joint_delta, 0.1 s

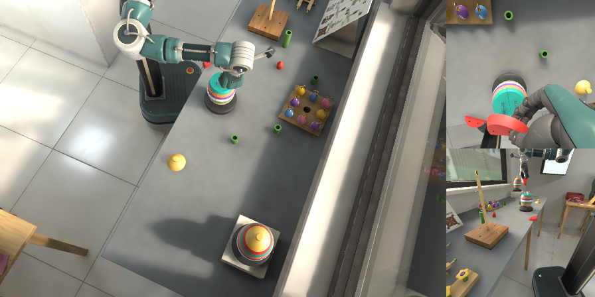R joints -44 62 49 97 85 -104 64, 256 -477 1068, -22 79 -57, 11 -56 -82, 9, tips 16 34 125, 24 57 126, 7 58 125, -10 43 56, -22 42 51. Torso joints 867. Base. Camera 125 -1168 2061, 8 37 -93, 99 -11 4

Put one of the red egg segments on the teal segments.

R490486502459542508528491t503522492i497487495m498492496r500500500l500500500
